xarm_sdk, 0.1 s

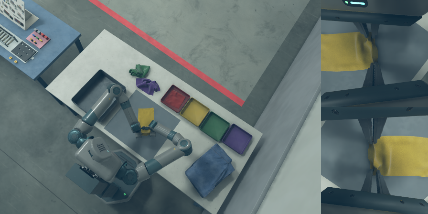R 505 -130 814, 2 2 -100, 86 52 3, 14. L 426 -44 818, 8 -9 -99, -73 -68 0, 3. Base. Camera 41 -405 2976, 31 16 -94, 57 -82 5
right.set_servo_cartesian([504.9, -130.5, 813.9, 178.2, -0.2, 121.0])
right.set_gripper_position(94)
left.set_servo_cartesian([426.2, -44.0, 818.2, 179.9, -6.8, -46.9])
left.set_gripper_position(17)
base.move(0.0, 0.0, 0.0)

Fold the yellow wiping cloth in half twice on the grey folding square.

right.set_servo_cartesian([508.8, -128.8, 809.5, 177.7, -0.1, 121.0])
right.set_gripper_position(79)
left.set_servo_cartesian([426.5, -43.9, 818.1, 179.9, -6.8, -46.9])
left.set_gripper_position(0)
base.move(0.0, -0.1, 0.0)
